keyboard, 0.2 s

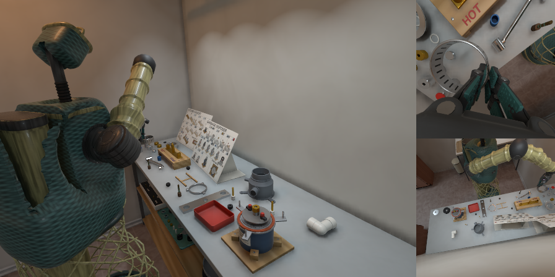R -517 511 1614, 0 100 0, -46 0 -89, 9. Base. Camera 667, -2 32 95, 100 7 0

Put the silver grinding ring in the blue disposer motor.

> r18 x9
